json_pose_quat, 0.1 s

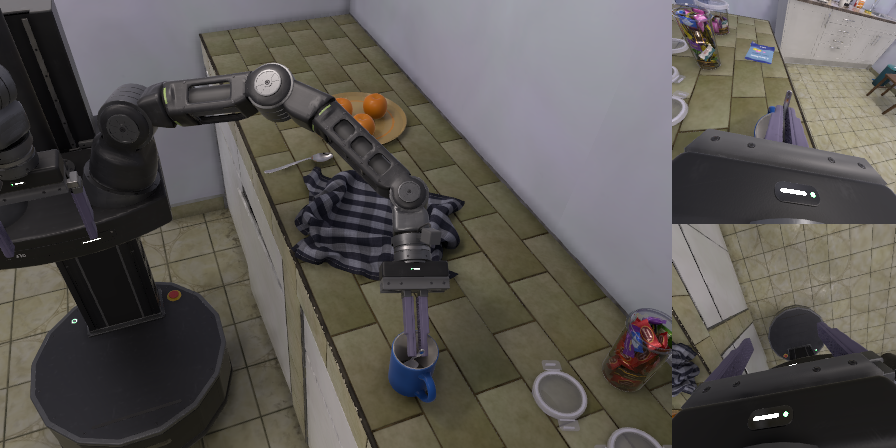R 388 51 268, 0 0 -100, 0 -100 0, 110. L 684 564 120, 82 -28 -50, -32 -95 0, 7. Camera 1091 252 879, -67 26 -70, 35 94 2
{"right": {"position": [0.388, 0.051, 0.268], "rotation": [0.001, 1.000, 0.000, -0.001], "gripper": 0.110}, "left": {"position": [0.684, 0.564, 0.120], "rotation": [0.080, 0.855, -0.140, 0.493], "gripper": 0.007}}

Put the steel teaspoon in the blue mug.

{"right": {"position": [0.388, 0.051, 0.267], "rotation": [0.001, 1.000, 0.000, 0.000]}, "left": {"position": [0.684, 0.564, 0.114], "rotation": [0.080, 0.855, -0.140, 0.492], "gripper": 0.024}}
